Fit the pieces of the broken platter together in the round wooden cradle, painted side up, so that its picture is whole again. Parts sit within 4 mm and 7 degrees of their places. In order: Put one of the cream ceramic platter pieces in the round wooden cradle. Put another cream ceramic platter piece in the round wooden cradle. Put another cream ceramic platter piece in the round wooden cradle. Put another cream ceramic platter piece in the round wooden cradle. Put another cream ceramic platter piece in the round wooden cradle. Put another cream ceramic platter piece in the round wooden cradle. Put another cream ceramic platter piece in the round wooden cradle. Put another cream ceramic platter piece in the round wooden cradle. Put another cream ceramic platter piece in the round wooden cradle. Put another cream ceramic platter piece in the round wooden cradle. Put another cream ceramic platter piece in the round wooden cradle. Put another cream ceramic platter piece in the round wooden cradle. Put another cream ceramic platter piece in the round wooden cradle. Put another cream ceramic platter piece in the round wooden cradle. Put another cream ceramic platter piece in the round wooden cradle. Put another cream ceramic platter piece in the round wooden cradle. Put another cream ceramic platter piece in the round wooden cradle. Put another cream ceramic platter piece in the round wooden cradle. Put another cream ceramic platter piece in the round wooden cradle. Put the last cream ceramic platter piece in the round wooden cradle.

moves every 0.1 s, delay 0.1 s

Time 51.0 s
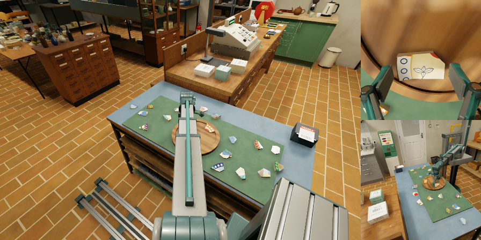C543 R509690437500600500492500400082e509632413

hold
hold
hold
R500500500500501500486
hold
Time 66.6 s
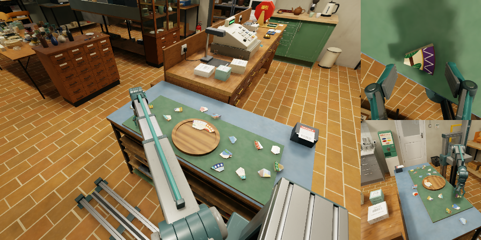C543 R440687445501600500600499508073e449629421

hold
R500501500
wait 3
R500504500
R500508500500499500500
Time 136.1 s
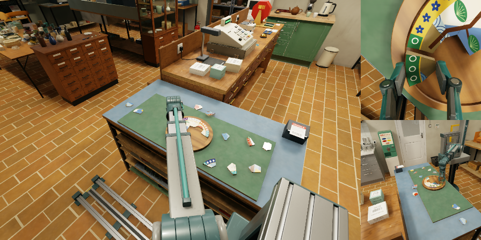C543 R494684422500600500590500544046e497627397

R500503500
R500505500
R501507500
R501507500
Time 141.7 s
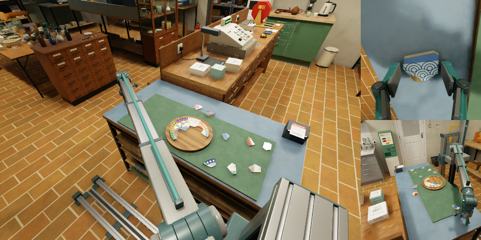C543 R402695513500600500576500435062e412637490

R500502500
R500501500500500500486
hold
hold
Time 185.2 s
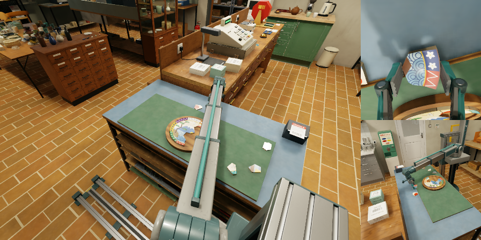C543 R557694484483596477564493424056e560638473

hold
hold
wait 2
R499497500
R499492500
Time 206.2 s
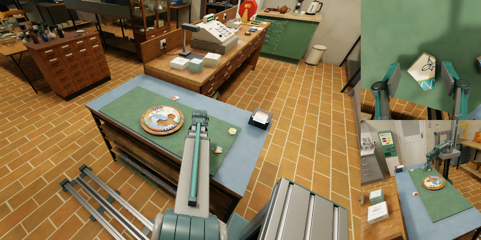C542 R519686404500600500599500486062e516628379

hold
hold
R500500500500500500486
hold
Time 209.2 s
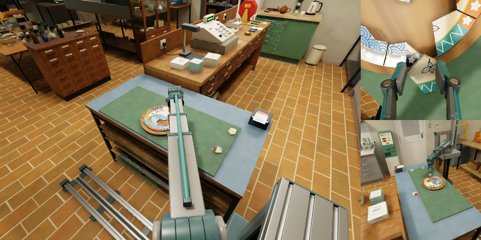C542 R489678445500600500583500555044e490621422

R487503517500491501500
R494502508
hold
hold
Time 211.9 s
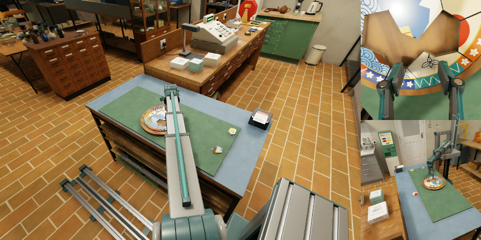C542 R482681455499600500572501569053e485624430

R522491482500504499500
R536497471500507500500
R548499463500509500500
R556500456500511500500
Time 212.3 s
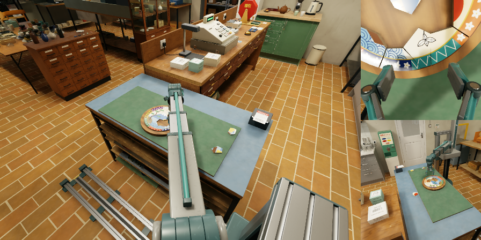C542 R491677448500600500576500565080e491620425

R559500453500511500500
R560500452500511500500
R560500452500511500500
R561500452499512499500
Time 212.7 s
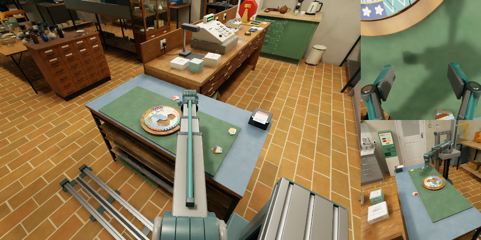C542 R508677434499600500583500556080e508620409

R561500452499512499500
R561500452499512499500
R560500453500511499500
R557502455500511499500
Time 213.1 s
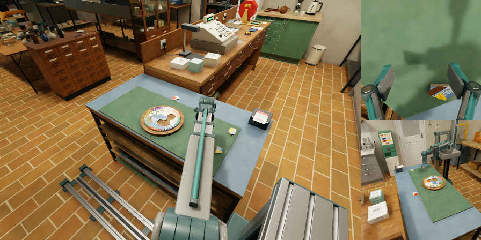C542 R531677416499600500591501543080e524620393

R552504458500510499500
R541510467499508500500
R529515477499505500500
R516515488499503499500
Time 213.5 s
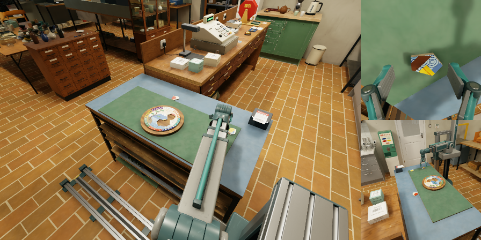C542 R548678403499600500595501532080e539621380

R508512495
R502506498
R500503500500500500500
R500501500
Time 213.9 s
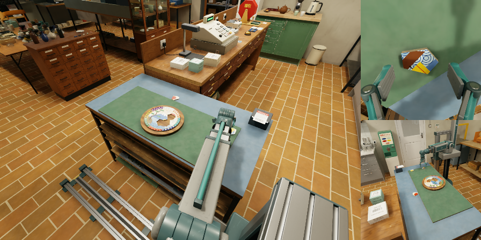C542 R551682400500600500595500530080e542625378

hold
hold
R500504500
R499509500
R499513500
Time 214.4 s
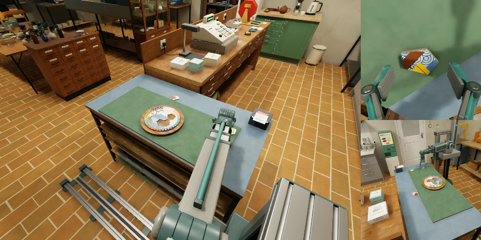C542 R551683401500600500595500531080e542625377

R499514500500500500491
R500512500
R500509500
hold
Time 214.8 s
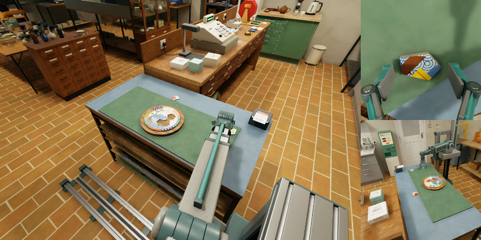C542 R551687400500600500595500531077e542629377

R500502500
hold
R500500500500500500485
hold
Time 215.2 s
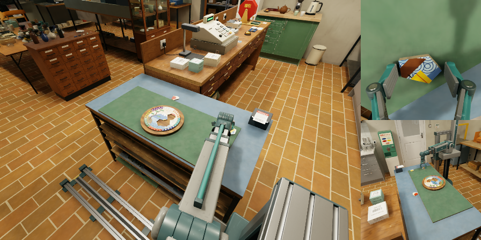C542 R551688401500600500595500531071e542630377

hold
hold
hold
R500500500500500500493
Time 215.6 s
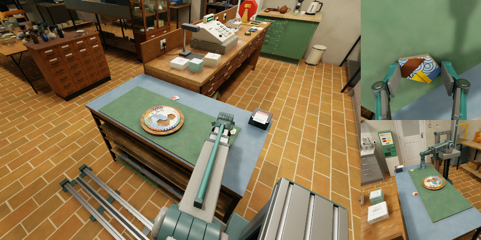C542 R551688401500600500595500531061e542630377

R500500500500500500504
hold
hold
hold
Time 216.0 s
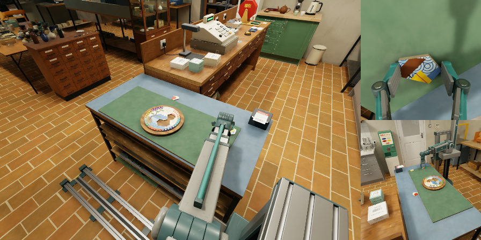C542 R551688401500600500595500531061e542630377

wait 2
R500496500
R500491500
R499482501500499500500
R497475502500498500500
R488475508500494500500
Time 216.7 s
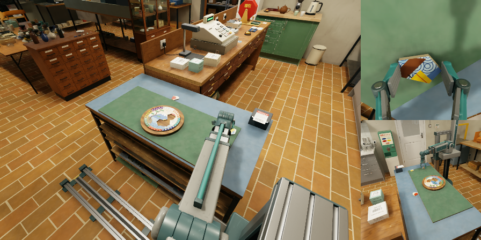C542 R551686401500600500595500531061e542627377

R477480514500489500500
R462489523500482500500
R451495530500476500500
R443499536500472500500
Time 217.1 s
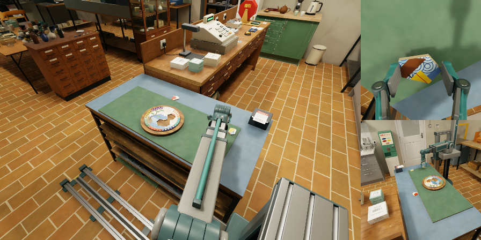C542 R544678405500600500591500541061e536622381

R439500538500470501500
R438500539500470501500
R437500538500470501500
R437500539501470501500
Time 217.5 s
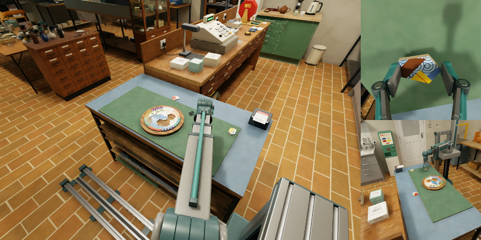C542 R524678417500600499572500569061e520621393

R437500539501469501500
R437500539500469501500
R437500538500469501500
R437500538500470500500
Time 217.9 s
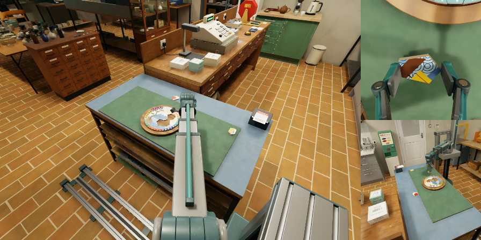C542 R503678430500600500543500590061e503621405

R438500538500470501500
R438500539500470501500
R439501538500471501500
R445502534501474500500
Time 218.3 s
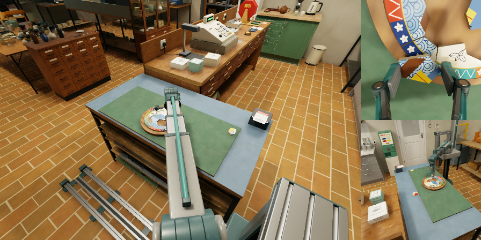C542 R482678443500600499509501600061e485621419

R454503528501478500500
R468504519500484501500
R481504512500490501500
hold
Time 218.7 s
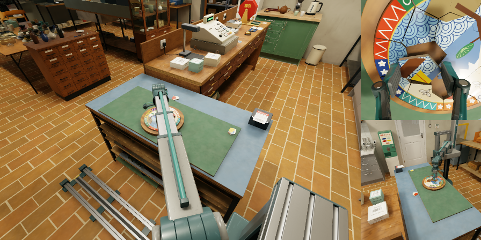C542 R465679453500600500481500598061e470622429

R497501502
hold
hold
hold
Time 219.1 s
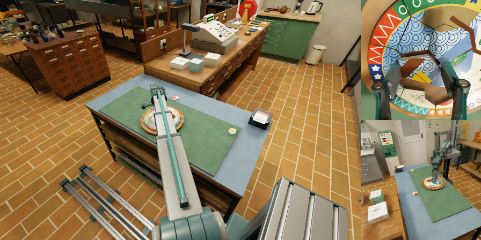C542 R463680455500600500477500597061e469623431

R500500500
R500502500
R500504500
R500506500
R500506500
R500505500
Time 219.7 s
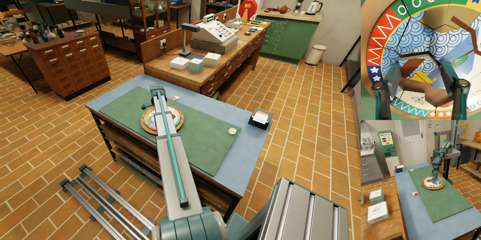C542 R463681455500600500477500597061e469624431

R500505500
R499505500
R499504500
hold
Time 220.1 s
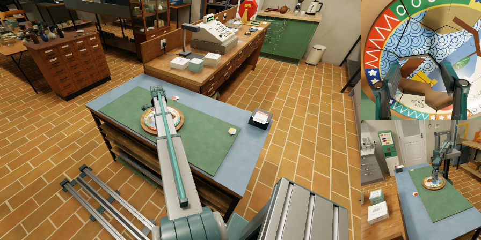C542 R463683455500600500477500597061e469625431

R500501500
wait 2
R500500500500500500515
R500500500500500500508
hold
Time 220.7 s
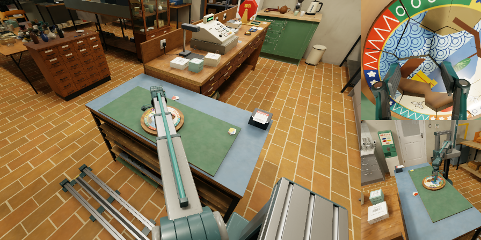C542 R463684455500600500477500597061e468626431

hold
hold
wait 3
R500496500
R500491500
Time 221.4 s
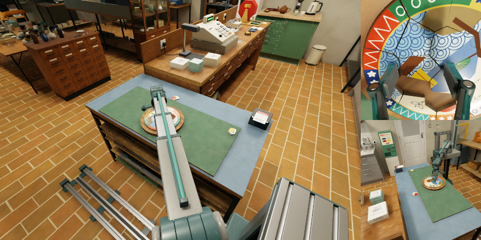C542 R463684455500600500477500597070e468626431

R500484501
R501480504500498500504
R504483514500495500500
R508489526500490500500
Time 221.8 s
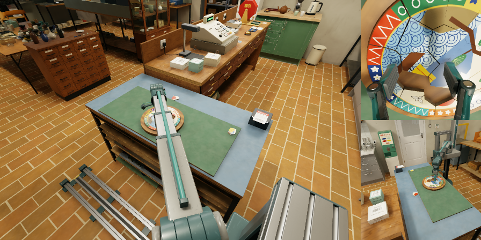C542 R463679455500600500477500597070e468622431

R513496543500485500500
R517499556500480500500
R520500565500477500500
R521500569500475500500
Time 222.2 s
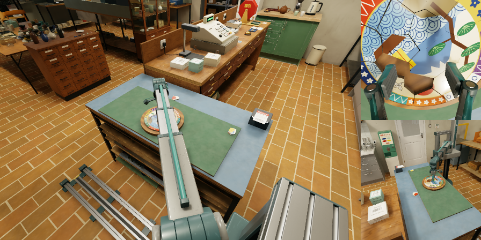C542 R466676467500600500462500593074e471620443

R522500570500475500500
R522500571501475500500
R522500571501475500500
R522500571501475500500
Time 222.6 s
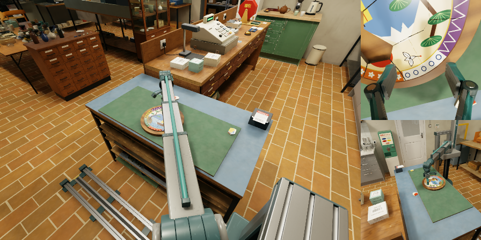C542 R474676491500600499437500578074e477620467

R521500571500474500500
R521501570500475500500
R521505567501476500500
R519511561501478500500
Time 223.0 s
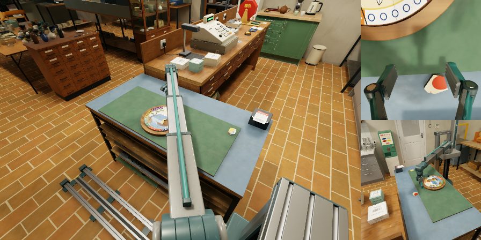C542 R481676515500600499417500555074e483620491

R515518548501482500500
R510522534501488500500
R505520518500493500500
R502513508
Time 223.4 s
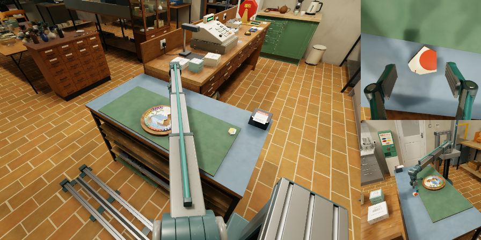C542 R486682533500600500407500535074e488624508

R501507502
hold
R500501500
hold
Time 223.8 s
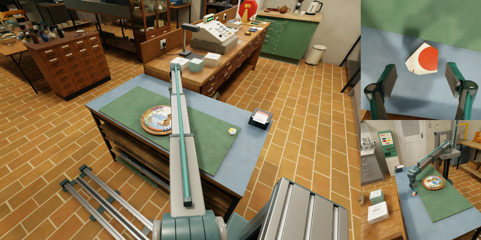C542 R487685535500600499406500533074e489628510

hold
R500504500
R500508500501501500500
R500513500
R499515500500501500491
R499513500
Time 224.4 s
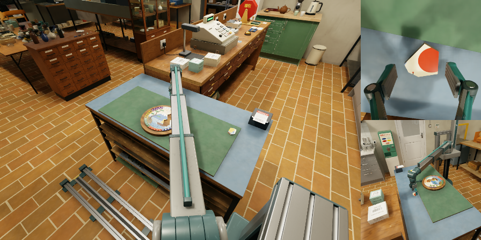C542 R487687535500600500406500534074e489629510

R500509500
R500505500
hold
R500501500500500500486
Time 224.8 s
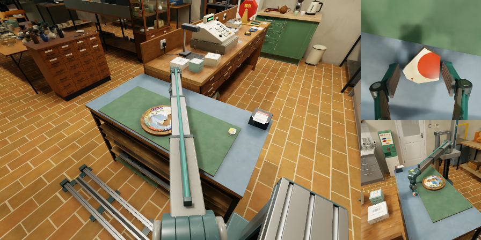C542 R487691535500600500406500534065e489633510

hold
hold
hold
hold
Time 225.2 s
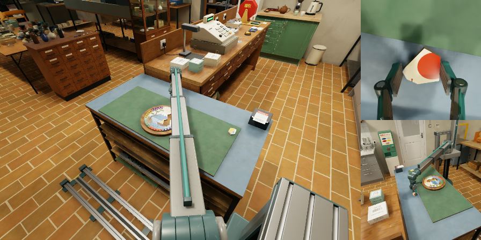C542 R487691535500600500406500534056e489633510

R500500500500500500493
R500500500500500500504
hold
hold
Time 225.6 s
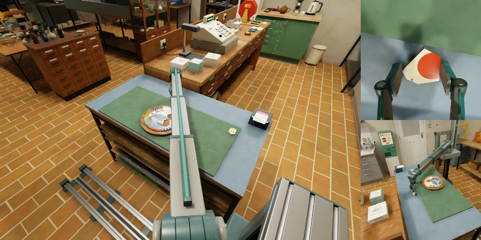C542 R487691535500600500406500534056e489633510

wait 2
R500496500
R500491500
R500481499500501500500
R500472497500503500500
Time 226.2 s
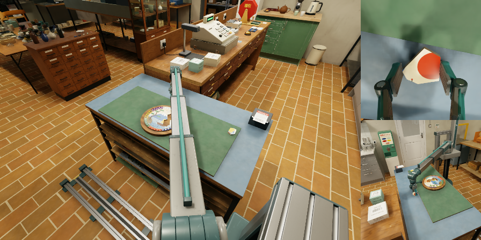C542 R487689535500600500406500534056e489632510

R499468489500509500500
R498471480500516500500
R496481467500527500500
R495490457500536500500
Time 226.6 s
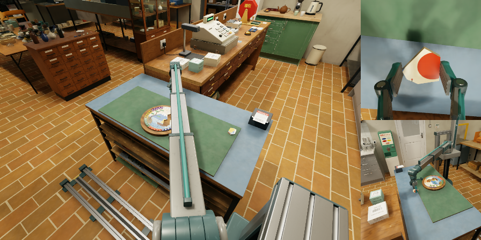C542 R487680531500600500411500545056e488624507

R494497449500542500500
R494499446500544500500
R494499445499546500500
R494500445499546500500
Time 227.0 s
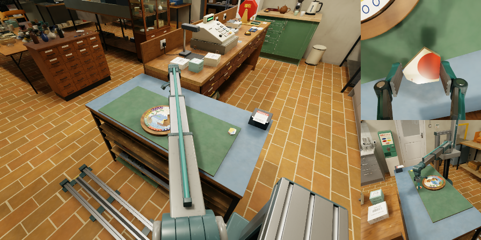C542 R485678514500600500442499581057e487621491

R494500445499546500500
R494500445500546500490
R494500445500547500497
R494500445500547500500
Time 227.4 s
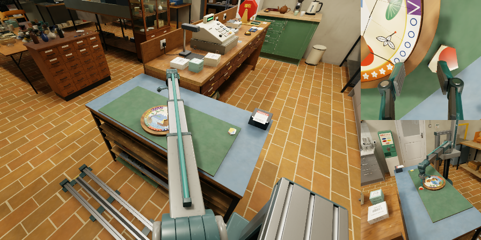C542 R483678495500600500493500600048e485621473

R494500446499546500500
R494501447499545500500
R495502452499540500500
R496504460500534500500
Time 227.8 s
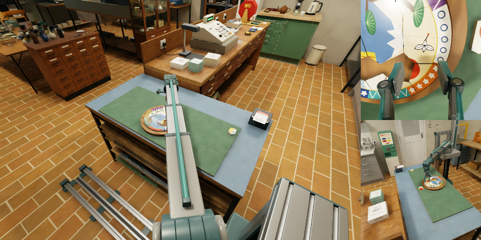C542 R480678477500600500545500589051e484621454

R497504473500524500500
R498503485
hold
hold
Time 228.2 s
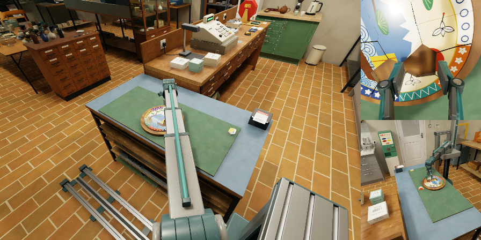C542 R480679468500600501567500574051e483622443

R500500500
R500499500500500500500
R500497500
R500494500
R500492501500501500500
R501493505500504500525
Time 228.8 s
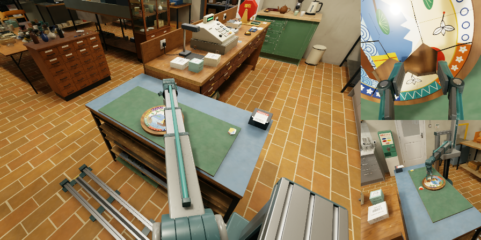C542 R480678468500600500567500574051e483622443

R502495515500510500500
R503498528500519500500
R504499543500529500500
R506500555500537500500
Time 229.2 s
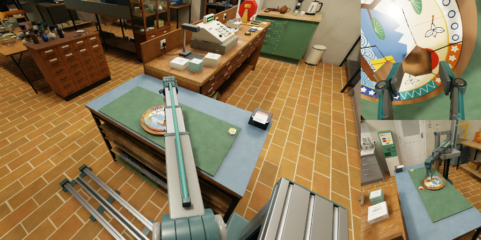C542 R480676472500600500574500567060e483620447

R507500562500543500500
R507501564500544500500
R506502561500543500500
R505505555500539500500
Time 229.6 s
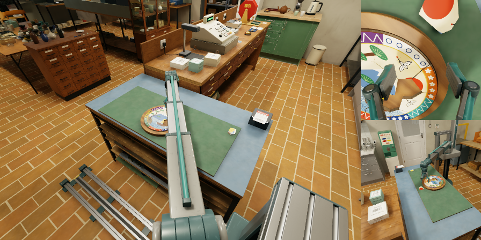C542 R482677491500600500596500527076e484620466

R504511542500530500500
R503515529500520500500
R502515515500511500500
R501510507
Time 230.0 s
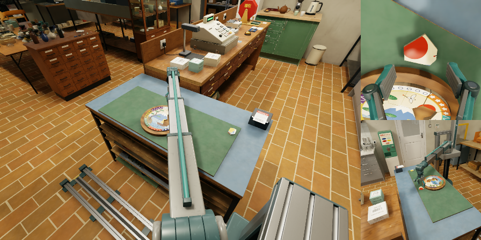C542 R484679507500600499599500488076e486623482

R501505502
hold
hold
hold
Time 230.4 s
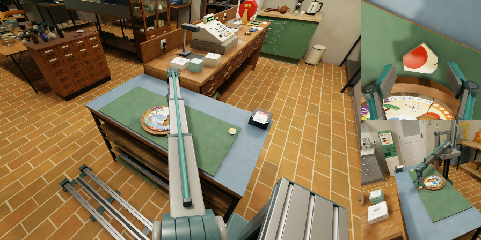C542 R484682509500600499599500484076e486625484

hold
hold
R500500499
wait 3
R500504501
R500508501501500500500
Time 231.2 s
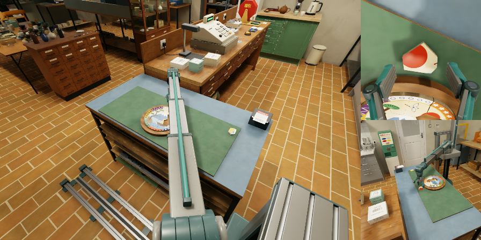C542 R484682509500600500599500484076e486625484

R500513501
R499515500501500500491
R499513500
R500510500
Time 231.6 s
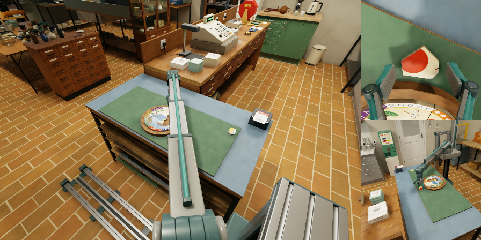C542 R484686509500600500599500484076e486628484

hold
hold
hold
R500500500500500500485
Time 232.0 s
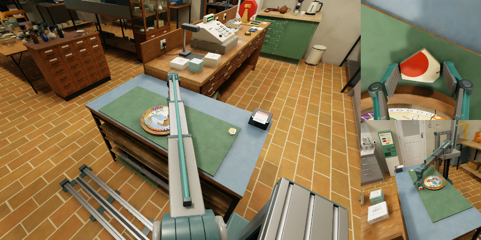C542 R484688509500600501599500484067e486630484

hold
hold
hold
hold
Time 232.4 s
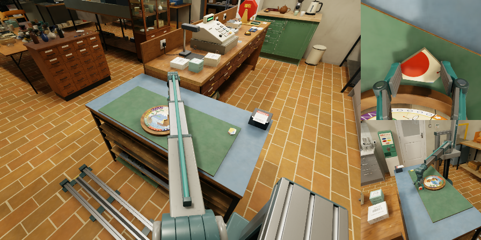C542 R484688509500600501599500484059e486630484

R500500500499500500493
hold
R500500500500500500504
hold
hold
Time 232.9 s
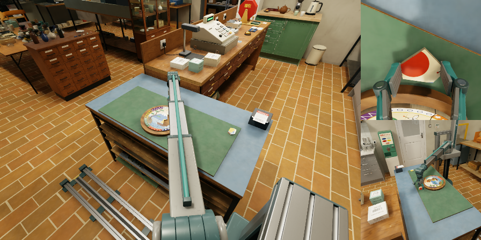C542 R484688509500600500599500484059e486630484

hold
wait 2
R500497500
R500492500
R500481499500501500500
